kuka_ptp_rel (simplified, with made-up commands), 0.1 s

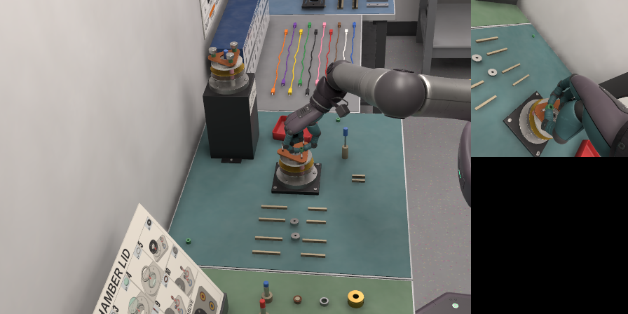R joints -40 67 -74 110 112 70 -102, 553 -26 120, 1 0 -100, 92 40 1, 2, tips 17 34 106, 19 57 108, 7 45 63, -10 42 56, -22 42 51. Torso joints 756. Base. Camera 308 1378 1180, 23 -77 -60, -97 -23 -8

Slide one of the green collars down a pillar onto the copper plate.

PTP_REL {A1 0.01, A2 -0.01, A3 0.02, A4 0.06, A5 0.02, A6 0.01, A7 -0.07}
GRIP(0.0)
